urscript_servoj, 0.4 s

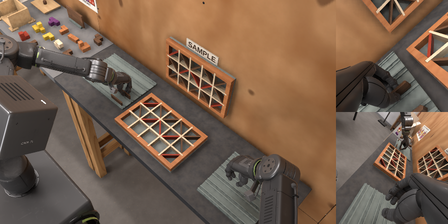R joints 96 64 -97 95 123 -65 -57, 500 -252 130, 0 0 -100, 17 99 0, 14, tips 13 26 104, 20 53 105, 5 53 105, -9 33 55, -17 33 50. L joints 101 64 -122 106 52 -44 64, 547 314 26, 0 0 -100, -100 -3 0, 1, tips 12 -33 105, 21 -46 105, 6 -47 105, -8 -34 51, -18 -33 46. Torso joints 704. Base. Camera 41 -435 995, 45 45 -78, 71 -70 0
servoj([1.6737, 1.1241, -1.6923, 1.6652, 2.1411, -1.1390, -0.9888]) # right
rq_move(211) # right
set_thumb([0.013, 0.026, 0.104]) # right
set_index([0.020, 0.053, 0.105]) # right
set_middle([0.005, 0.053, 0.105]) # right
set_ring([-0.009, 0.033, 0.055]) # right
set_little([-0.017, 0.033, 0.050]) # right
servoj([1.7593, 1.1250, -2.1343, 1.8540, 0.9033, -0.7669, 1.1175]) # left
rq_move(250) # left
set_thumb([0.012, -0.033, 0.105]) # left
set_index([0.021, -0.046, 0.105]) # left
set_middle([0.006, -0.047, 0.105]) # left
set_ring([-0.008, -0.034, 0.051]) # left
set_little([-0.018, -0.033, 0.046]) # left
set_torso([0.704])
set_base([0.000, 0.000, 0.0000])

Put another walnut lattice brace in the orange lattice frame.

rq_move(210) # right
set_index([0.019, 0.052, 0.105]) # right
set_little([-0.018, 0.033, 0.050]) # right
servoj([1.8355, 1.1224, -2.0949, 1.9482, 1.0115, -0.8154, 1.0071]) # left
rq_move(255) # left
set_thumb([0.014, -0.047, 0.099]) # left
set_index([0.019, -0.040, 0.103]) # left
set_middle([0.005, -0.041, 0.102]) # left
set_ring([-0.008, -0.035, 0.048]) # left
set_little([-0.018, -0.034, 0.043]) # left
